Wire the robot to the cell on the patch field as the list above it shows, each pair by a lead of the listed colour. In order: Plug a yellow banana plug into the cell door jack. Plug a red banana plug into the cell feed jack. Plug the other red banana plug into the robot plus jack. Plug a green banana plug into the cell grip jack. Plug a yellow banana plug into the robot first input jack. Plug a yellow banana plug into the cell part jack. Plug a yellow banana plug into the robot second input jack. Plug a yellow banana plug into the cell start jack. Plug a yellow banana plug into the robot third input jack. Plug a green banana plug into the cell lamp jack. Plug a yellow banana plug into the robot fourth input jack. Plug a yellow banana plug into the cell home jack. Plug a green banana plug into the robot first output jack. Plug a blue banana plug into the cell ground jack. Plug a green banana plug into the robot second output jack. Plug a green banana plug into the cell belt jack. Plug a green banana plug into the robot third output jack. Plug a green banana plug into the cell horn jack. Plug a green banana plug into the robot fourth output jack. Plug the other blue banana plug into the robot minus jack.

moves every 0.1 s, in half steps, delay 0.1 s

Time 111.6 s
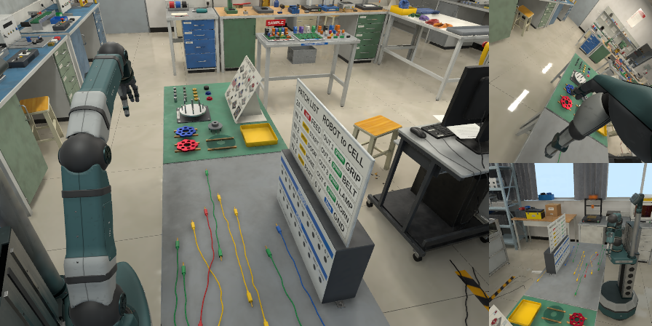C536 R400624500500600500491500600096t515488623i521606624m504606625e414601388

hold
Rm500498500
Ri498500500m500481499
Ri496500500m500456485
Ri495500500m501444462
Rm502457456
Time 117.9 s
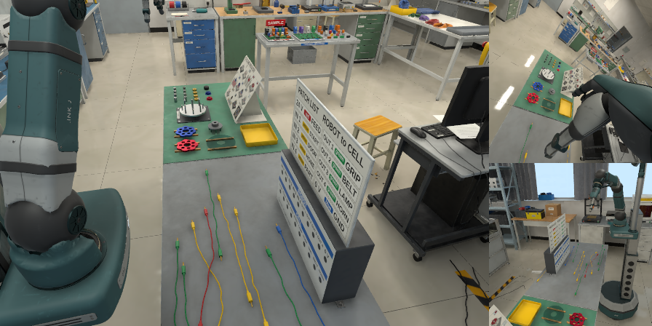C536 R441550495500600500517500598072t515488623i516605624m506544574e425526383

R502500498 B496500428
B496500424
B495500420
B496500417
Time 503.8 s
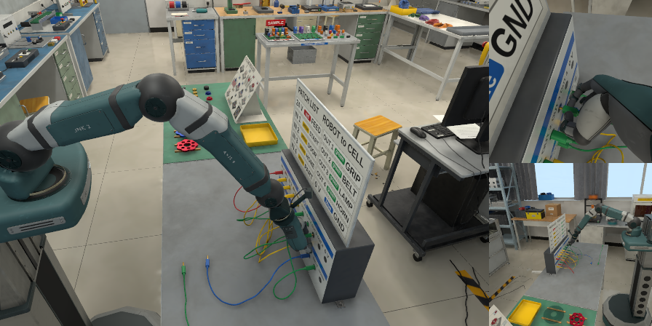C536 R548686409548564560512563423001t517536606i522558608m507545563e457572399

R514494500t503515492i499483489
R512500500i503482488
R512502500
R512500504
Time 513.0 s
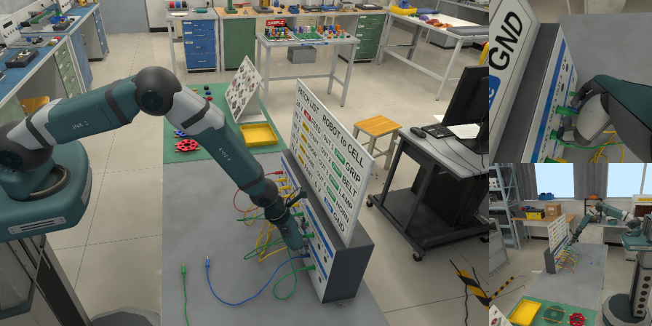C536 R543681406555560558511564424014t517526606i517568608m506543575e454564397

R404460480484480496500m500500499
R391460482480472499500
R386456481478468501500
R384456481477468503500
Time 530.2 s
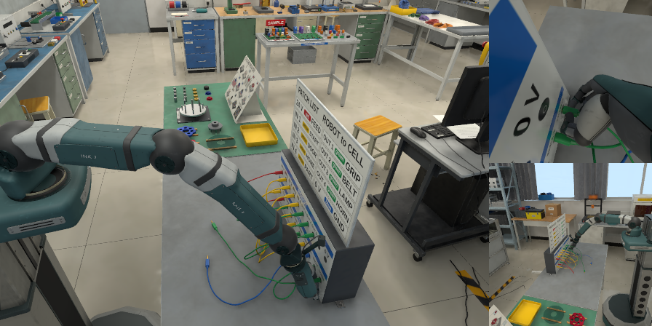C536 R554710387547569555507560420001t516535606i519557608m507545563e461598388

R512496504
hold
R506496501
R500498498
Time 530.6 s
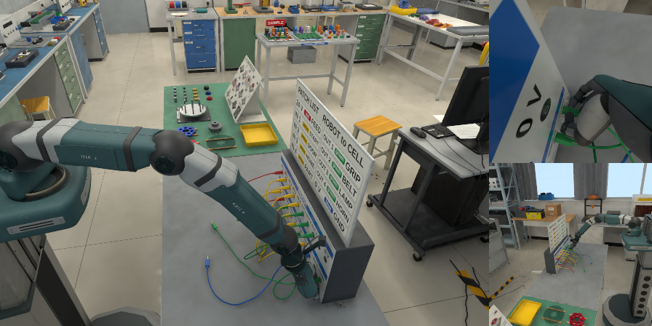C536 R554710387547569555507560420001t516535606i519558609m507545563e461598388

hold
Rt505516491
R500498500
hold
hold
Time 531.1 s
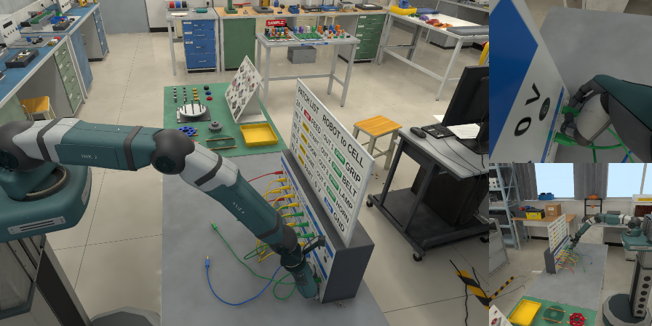C536 R554710387547569555507559420001t516535606i519557609m507545563e461597388

Rt504512494i502486491
Rt501504498i500495497
Rt500499500i500501500
Rt500496501i500503500
Rt500494502i500505500
R500500500500500500500t500490500i499511499m500499505
Rt500494499i498509499m500499506
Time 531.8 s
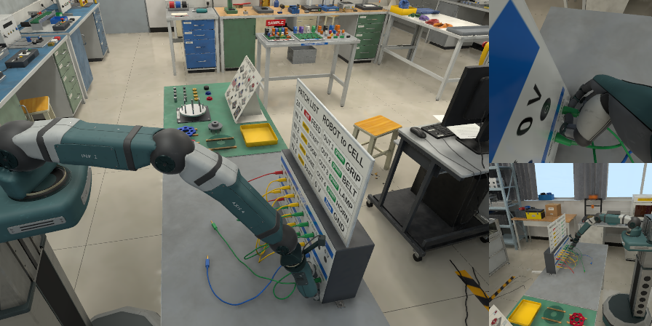C536 R554710387547569555507559420008t516530607i519562609m507545563e461597388

Rt501497499i499505499m500500506
R496498497i499500500m499500506
R483486491501502496500m499499505
R466468485499502492500m500499504
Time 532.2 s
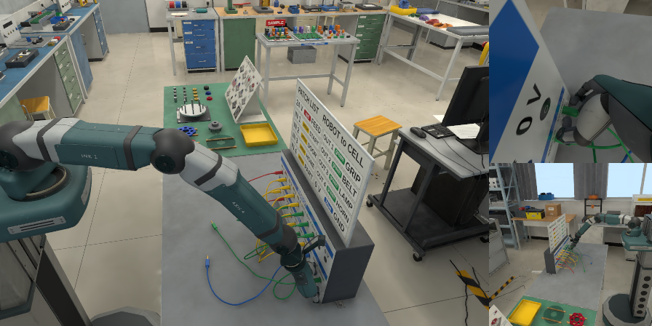C536 R554710387547569555507559420015t517526606i517568608m506544571e461595388

R446448484495496491500
R431436490493490495500m500500501
R419426500488482498500
R409422511486474500500
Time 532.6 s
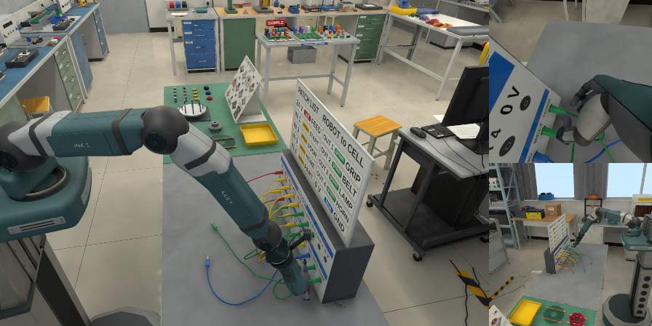C536 R542699384549568554513556418015t517526606i517568608m506543574e457575386

R407420517484470502500
R406424519484468502500
R405432525482464501500
R406440537480458501500
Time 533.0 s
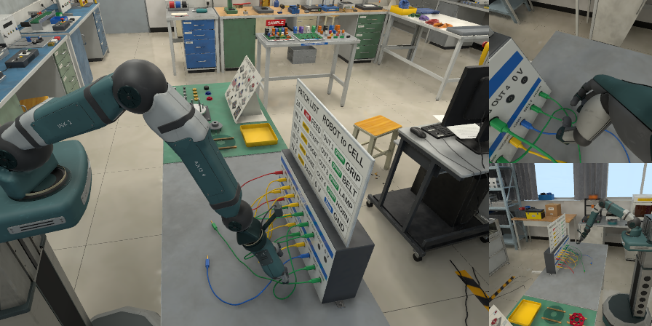C536 R523683386538574555530546417015t517526606i517568608m506543574e447554387

R411458554478452499500
R421478569478448499500
R432494581478446497500
R439502586479446495500
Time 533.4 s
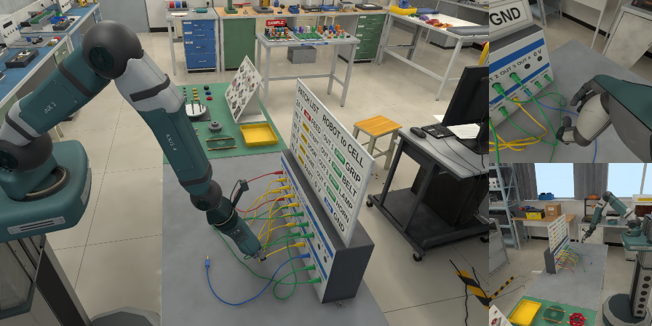C536 R504676397521583552558533425015t517526606i517568608m506543574e440543393

R443506585479446495500
R445508583479446493500
R446506581479446493500
R443506583479446493500
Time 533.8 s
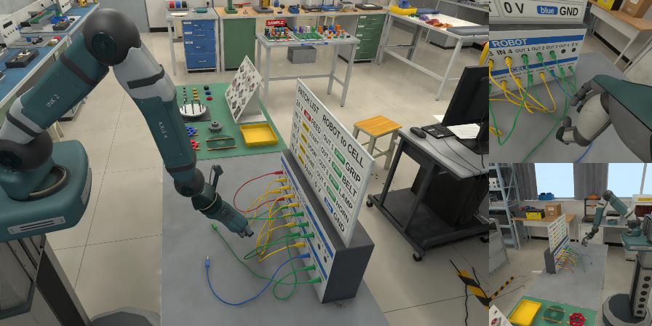C536 R492678412507590543583519448015t517526606i517568608m506543574e438542401

R445514583479446491500
R450528582481448489500
R459556575481452489500
R466578564483456491500
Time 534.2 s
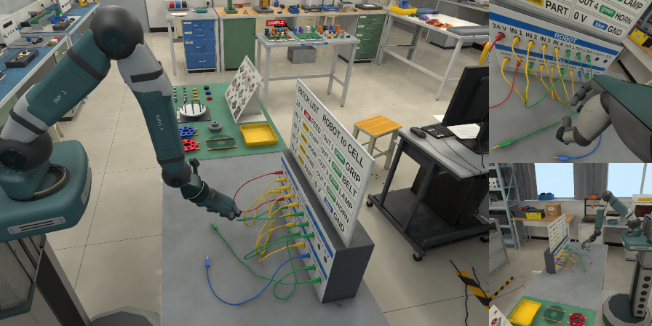C536 R482682427499595530598507481015t517526606i517568608m506543574e440546411

R475594545487466494500
R483600530491478495500
R489602521495484495500
R493600519497488495500
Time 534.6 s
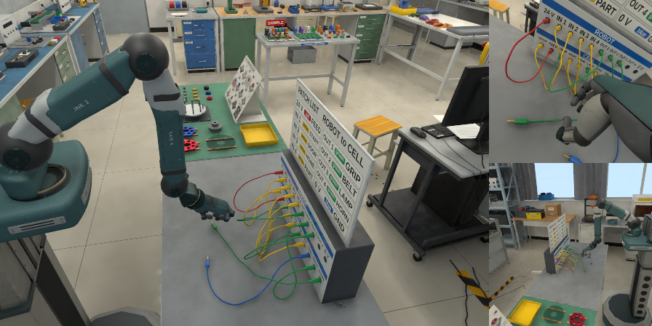C536 R477701435497598521600502503015t517526606i517568608m506543574e450565420

R496582516497490495500
R497558510498492498500
R499528504498496498500
hold
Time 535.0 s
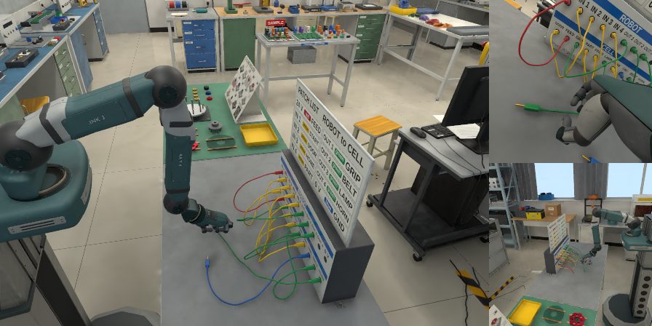C536 R476716437498598518600500509015t517526606i517568608m506543574e454578423

hold
hold
hold
R495510521502496500500i500499500
R492518543502492500500t500503499i500497499m500500499
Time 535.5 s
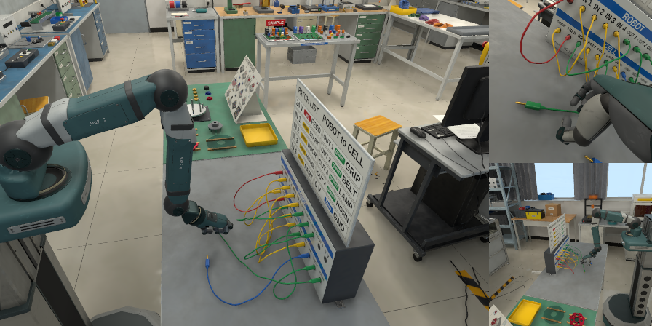C536 R476717439498598519599500510015t517526606i517568608m506543574e454578424

R488524553502490500500t500501500i500499500m500500501
R487526549502490500500t500502499i500498499m500500499
R490526539500490500500t500500501i500500501m500500501
R493524531500492500500i500499500
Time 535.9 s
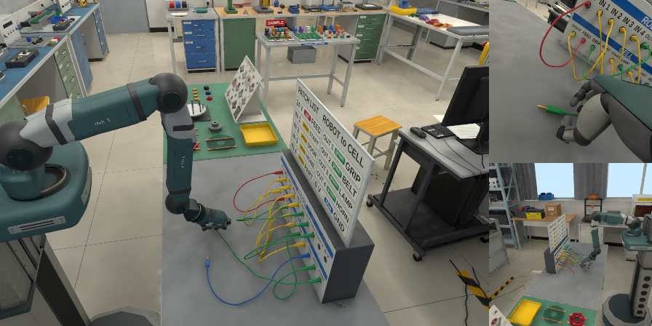C536 R474723448497598520598500517012t517528606i517566608m506543573e452584431

R496524526500494500500i500501500
R497522520500496500500
R498514512
Rt500500499
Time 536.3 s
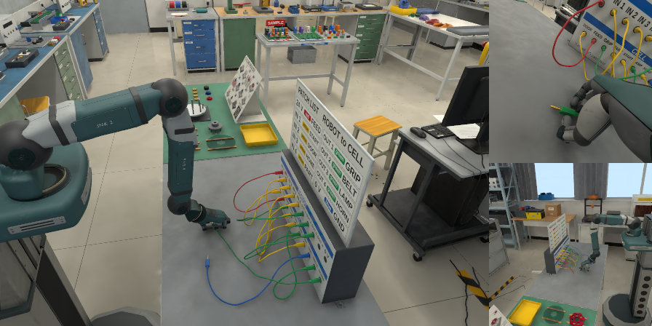C536 R473727452496598519598500521013t517528607i517567608m506543574e451588434

Ri500499500
hold
Rt500505500i500495500
hold
Ri501495500
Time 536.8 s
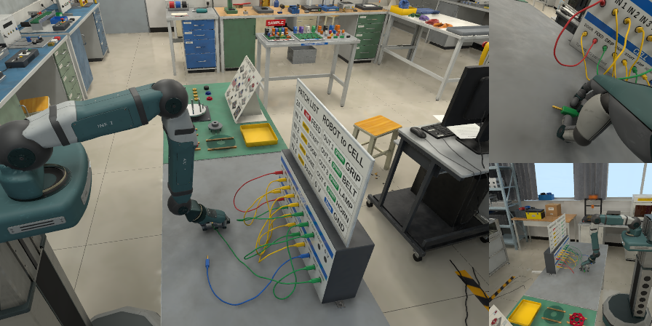C536 R473727452496598520598500521008t517531606i518563608m506543574e451588434

R500498500i500496500
hold
Rt500501500
Rt501499499i501497499
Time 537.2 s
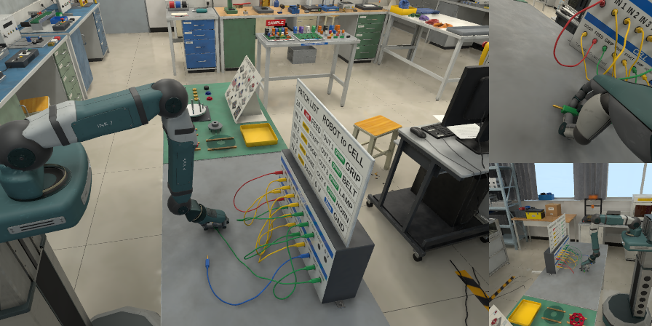C536 R473727452496598520598500521004t517533606i518560608m506543574e451588434

Rt501503498i501495497m500500497
Rt501505497i501492496
Ri501495498m500500497
R500502498502502500500t500503499m500500497
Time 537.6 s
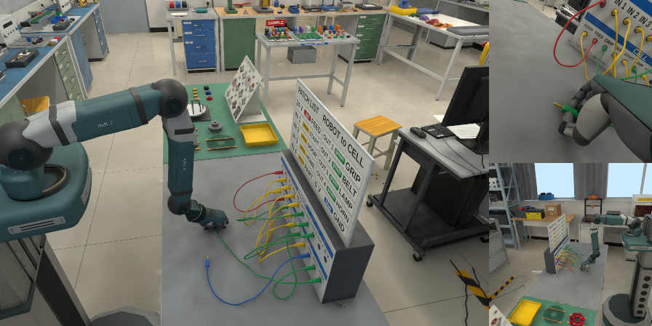C536 R473727452496598520598500521002t518534605i518558607m506543571e451588434

R498502498508510501500i501497499m500500497
R498502498518522501500t499501500i500498499m500500497
R498502498528532502500i500498500m500500497
R498504498536538501500t500499500i500499500m500501498
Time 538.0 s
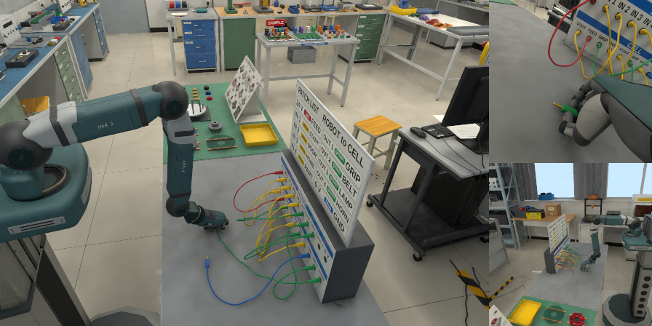C536 R473727452499595531600499507002t518534606i519558608m506543568e452590434

R496504499538538500500t500499500m500501500
R496504499543536498500m500500502
R498506500543534494500i500499500m500500503
R498506500542530492500m500500503
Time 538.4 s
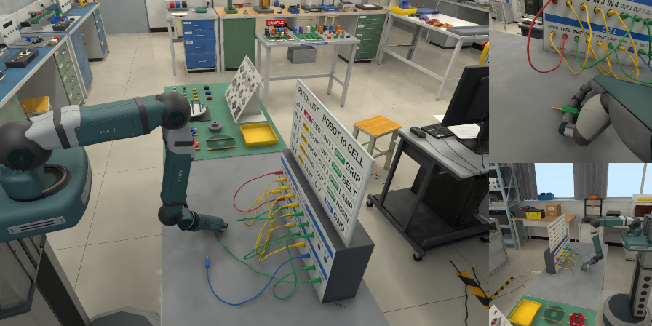C536 R473727453511582556598500481003t518533606i519558608m506544569e453599433

R500506500533522493500t500499500m500500503
R500506500523514495500t500500501
R500506500512508498500m500500502
Rm500500502
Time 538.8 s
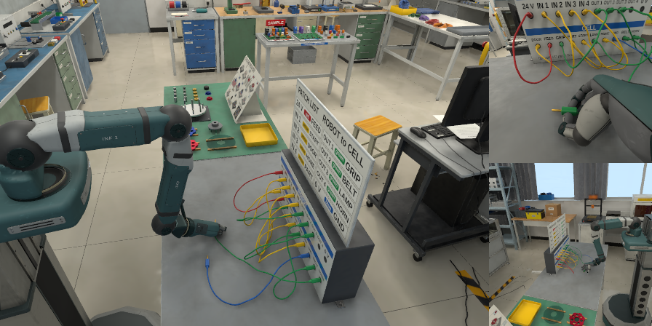C536 R474726454521571568595500470003t518533606i519558608m506544571e453606433

hold
Rm500500502
Rt500501499i500498499
Rt500505498i501495498m500500501
Rt500508496i501492496m500501498
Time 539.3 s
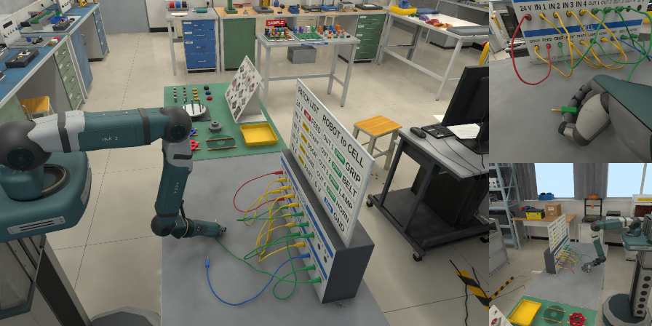C536 R474727454521570568595500470002t518533606i519558608m506543571e453606433

Rt501511495i502489495m500500497
R502504502m500500497
R500504500m500500497
Rt500511495i501489494m500500497
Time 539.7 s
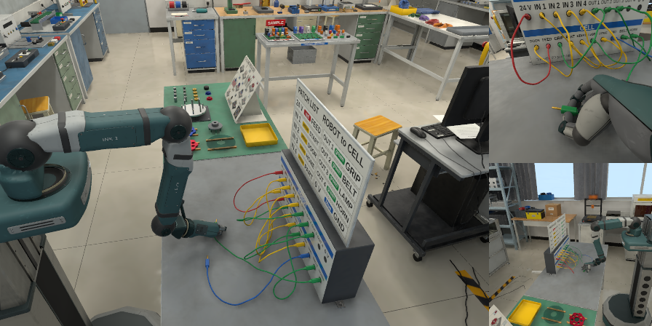C536 R474727453521570568595500470001t519534606i520557608m506543568e453606433

R498502502m500500497
R498496502
R498480500504502501500t500512494m500501498
R498462498510506501500
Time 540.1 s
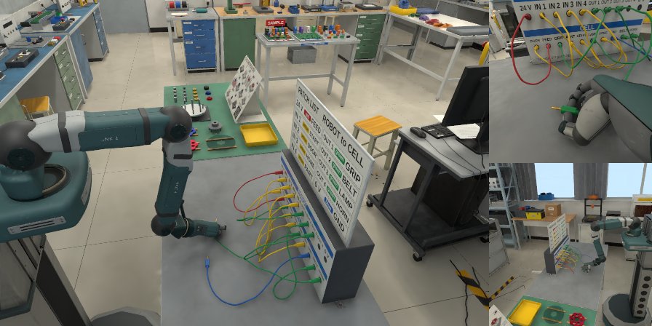C536 R474725454521570568595501469001t519534607i521556608m506544565e453605433

R498448498516510502500
R502442500518512503500m500501498
R502452500514510504500
R500464500510506503500
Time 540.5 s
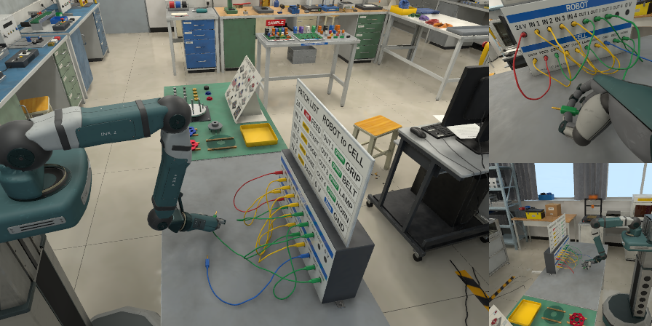C536 R474714453525563574593507463002t519534607i521556608m506545563e453596433

R498482500506504501500
hold
R500500500
R500500500
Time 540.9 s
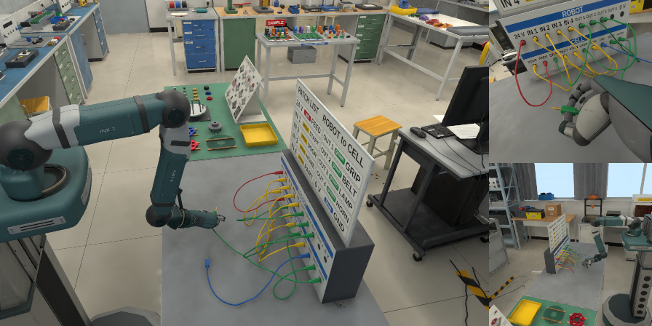C536 R474712453526561575592508462002t518534607i521556608m506545562e453595433

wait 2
R502488486504506503500
R507472469507514507500
R510450445512524514500
R515432427515534518500
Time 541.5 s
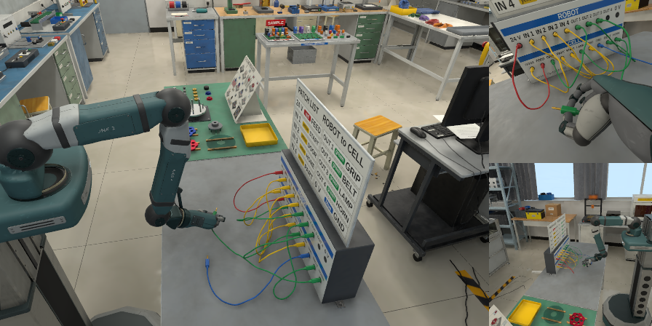C536 R474708449529559575589512456002t518534607i521556608m506545562e454589429

R516422415519540521500
R515420409521544521500
R520424406521546521500
R528428405521546519500
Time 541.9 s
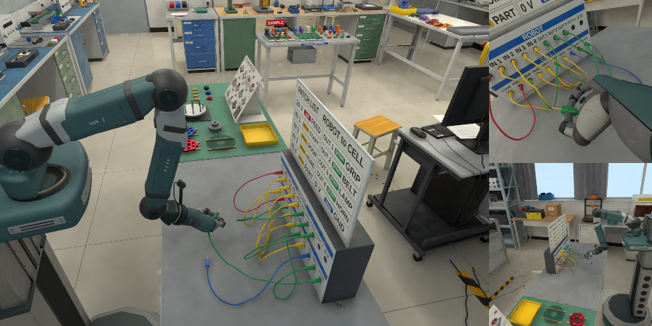C536 R478692433541554573570532437002t518534607i521556608m506545562e453569415

R542442405519546519500
R558454407517544519500
R579470417514538516500
R594484425510532516500
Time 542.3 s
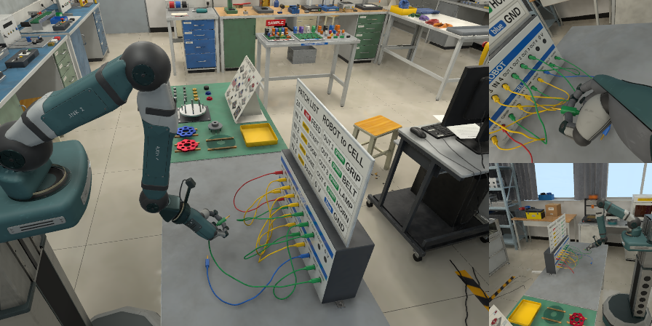C536 R488681414556551565543549424002t518534607i521556608m506545562e448554401

R605496433508526515500
R614500438506522515500
R613504446506518513500
R609508449506516513500
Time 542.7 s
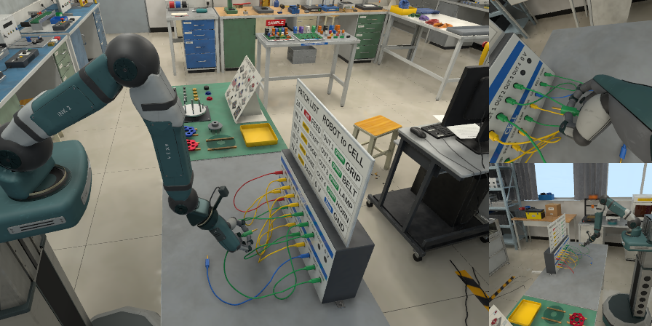C536 R510681402562553558524557422002t518534606i521556608m506545562e447553395

R601514460504512511500
R597518472503508508500
R589518487
R579516499500500502500
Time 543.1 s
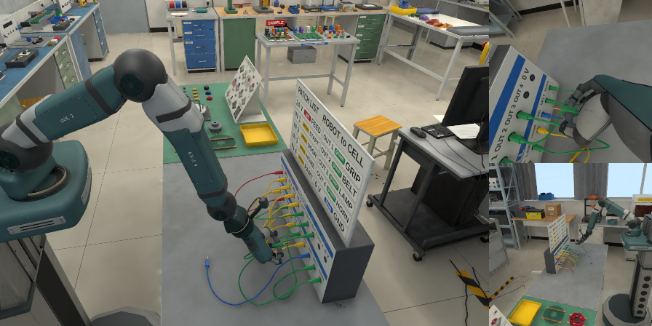C536 R530684396562556555514561422002t518534606i521556608m506545562e452561392

R562516505500498502500
R546516505
R530510500
R516504498
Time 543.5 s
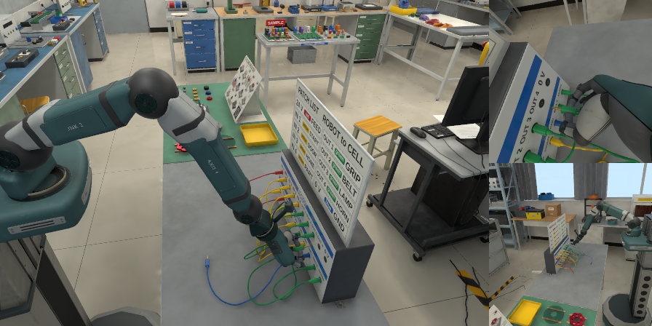C536 R542687397561557556514561422002t518534607i521556608m506545562e455569393

R506502499
hold
hold
hold
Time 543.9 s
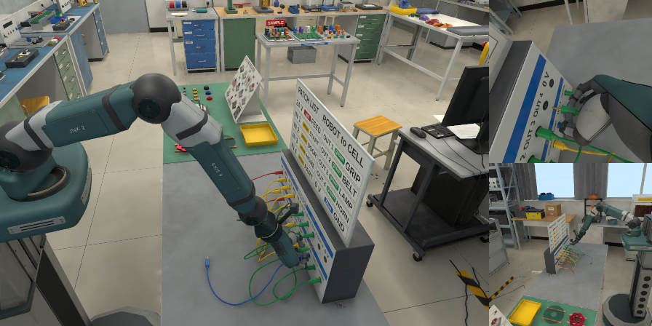C536 R544688397561557556514561422002t518534607i521556608m506545562e456569393

R506498501501500494500t502513493i500487492
R512498502502502488500t502515492i500486491
R514500502502502488500
R514500502501500490500
R512500502
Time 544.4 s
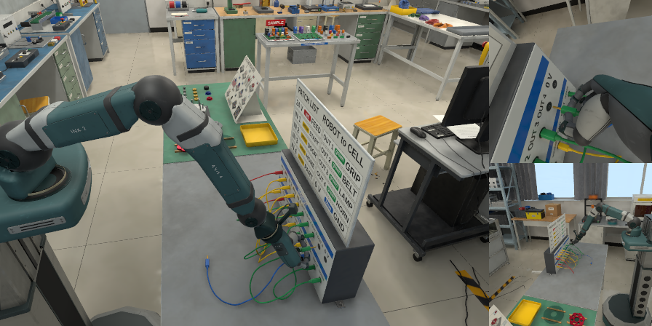C536 R546687397565552555517561423002t518534607i520557608m506545562e456571393

R508504501500500498500
R506506501
R508506501
R508504501
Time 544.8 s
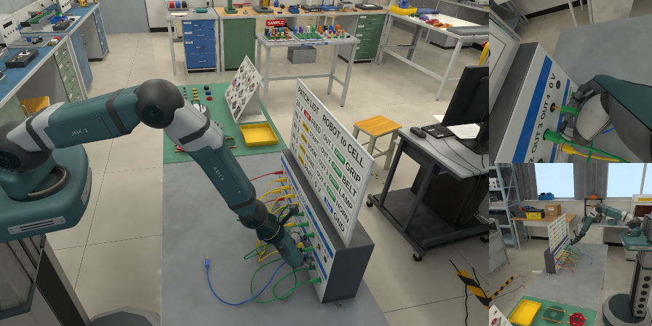C536 R548688397566551556518561423002t518534607i520557608m506545562e457573393

R508504499500500502500
R504500499501500510500
R504494499499500520500
R504490501500498526500
